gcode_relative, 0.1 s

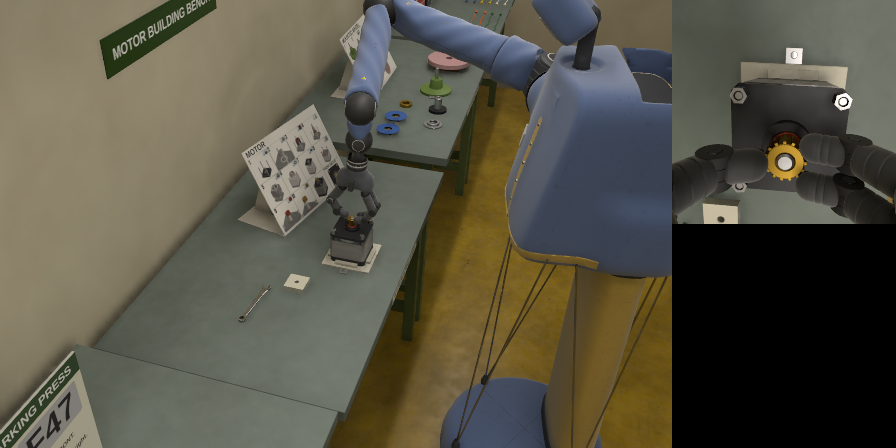R 612 -76 140, 6 1 -100, -98 20 -6, 21, tips 0 -23 159, 15 20 160, -15 20 159. Base. Camera 417 1676 1319, 11 -82 -56, -99 -14 0

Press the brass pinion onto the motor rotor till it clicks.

G91 G1 X0.3 Y0.0 Z2.8 A0.0 B0.0 C0.0 S5.7
